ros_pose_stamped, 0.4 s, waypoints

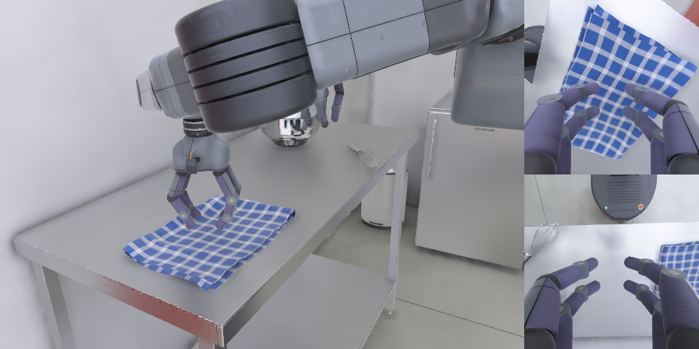R 459 -120 200, 0 0 -100, 0 100 0, 42, tips 22 -31 176, 22 30 176, -22 30 176, -22 -30 176. L 539 264 69, 0 0 -100, 90 44 0, 40, tips 22 30 176, 22 -29 176, -22 -30 176, -22 29 176. Camera 16 858 453, 51 -78 -35, -85 -53 -4
right_pose: {position: {x: 0.4593, y: -0.1199, z: 0.2003}, orientation: {x: -0.001, y: 1.000, z: 0.000, w: 0.001}}
right_gripper: {position: 0.0419}
right_thumb: {thumb_x: 0.0221, thumb_y: -0.0306, thumb_z: 0.1761}
right_index: {index_x: 0.0221, index_y: 0.0304, index_z: 0.1762}
right_middle: {middle_x: -0.0221, middle_y: 0.0302, middle_z: 0.1765}
right_ring: {ring_x: -0.0221, ring_y: -0.0299, ring_z: 0.1764}
left_pose: {position: {x: 0.5385, y: 0.2640, z: 0.0685}, orientation: {x: -0.530, y: -0.848, z: 0.000, w: 0.001}}
left_gripper: {position: 0.0402}
left_thumb: {thumb_x: 0.0221, thumb_y: 0.0301, thumb_z: 0.1758}
left_index: {index_x: 0.0221, index_y: -0.0293, index_z: 0.1761}
left_middle: {middle_x: -0.0221, middle_y: -0.0295, middle_z: 0.1762}
left_ring: {ring_x: -0.0221, ring_y: 0.0290, ring_z: 0.1762}

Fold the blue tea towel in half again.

right_pose: {position: {x: 0.4594, y: -0.1194, z: 0.2001}, orientation: {x: -0.001, y: 1.000, z: 0.002, w: -0.003}}
right_thumb: {thumb_x: 0.0221, thumb_y: -0.0298, thumb_z: 0.1761}
right_index: {index_x: 0.0221, index_y: 0.0292, index_z: 0.1761}
right_middle: {middle_x: -0.0221, middle_y: 0.0294, middle_z: 0.1763}
right_ring: {ring_x: -0.0221, ring_y: -0.0300, ring_z: 0.1764}
left_pose: {position: {x: 0.5270, y: 0.2929, z: 0.0714}, orientation: {x: -0.401, y: -0.916, z: -0.001, w: 0.000}}
left_gripper: {position: 0.0118}
left_thumb: {thumb_x: 0.0221, thumb_y: 0.0152, thumb_z: 0.1728}
left_index: {index_x: 0.0221, index_y: -0.0098, index_z: 0.1711}
left_middle: {middle_x: -0.0221, middle_y: -0.0095, middle_z: 0.1712}
left_ring: {ring_x: -0.0221, ring_y: 0.0095, ring_z: 0.1711}
